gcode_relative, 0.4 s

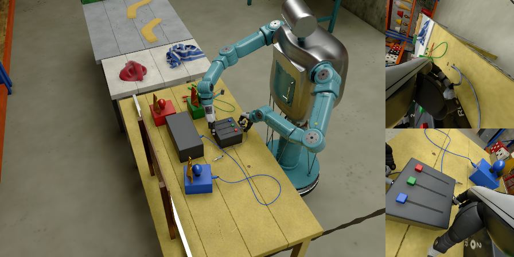R 566 29 873, -14 -17 -98, 33 92 -21, 70, tips 15 -12 123, 18 103 125, 6 44 74. L 417 80 833, 39 0 -92, 0 100 0, 3, tips 19 -34 105, 18 -60 109, 6 -45 63. Base. Camera 1022 1237 2159, -19 -68 -71, -94 33 -6

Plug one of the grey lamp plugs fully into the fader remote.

T1 G91 G1 X0.0 Y-0.1 Z-2.6 A0.0 B0.0 C0.0 S71.8
T1 M100 (index) -2.7 3.2 -1.2
T2 G91 G1 X-4.9 Y0.7 Z-0.4 A0.0 B0.0 C0.2 S7.7
T2 M100 (thumb) -0.2 2.5 0.0
T2 M100 (index) 0.0 -4.2 -0.4
